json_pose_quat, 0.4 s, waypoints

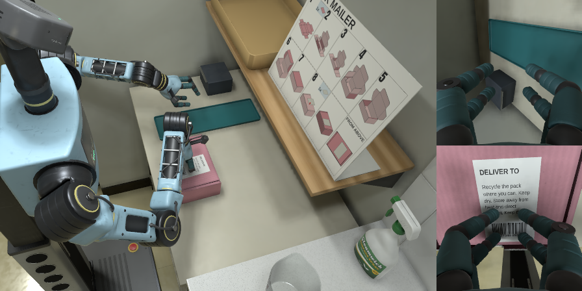R 375 59 888, 8 0 -100, 0 -100 0, 23, tips 19 -20 132, 19 19 131, -19 20 130, -19 -20 130. L 470 319 953, 74 6 -67, -66 -6 -74, 40, tips 18 28 131, 19 -28 131, -19 -28 131, -19 28 131. Base. Camera 201 -649 1906, 24 58 -78, 95 -32 6
{"right": {"position": [0.375, 0.059, 0.888], "rotation": [0.000, -0.999, -0.002, -0.042], "gripper": 0.023, "thumb": [0.019, -0.020, 0.132], "index": [0.019, 0.019, 0.131], "middle": [-0.019, 0.020, 0.130], "ring": [-0.019, -0.020, 0.130]}, "left": {"position": [0.470, 0.319, 0.953], "rotation": [0.299, -0.675, 0.615, -0.277], "gripper": 0.040, "thumb": [0.018, 0.028, 0.131], "index": [0.019, -0.028, 0.131], "middle": [-0.019, -0.028, 0.131], "ring": [-0.019, 0.028, 0.131]}, "base": [0.000, 0.000, 0.000]}

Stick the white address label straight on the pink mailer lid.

{"right": {"position": [0.374, 0.059, 0.884], "rotation": [-0.001, -0.997, -0.002, -0.077], "gripper": 0.024, "thumb": [0.018, -0.021, 0.131], "index": [0.019, 0.020, 0.131], "middle": [-0.019, 0.020, 0.131], "ring": [-0.019, -0.020, 0.131]}, "left": {"position": [0.471, 0.319, 0.952]}}
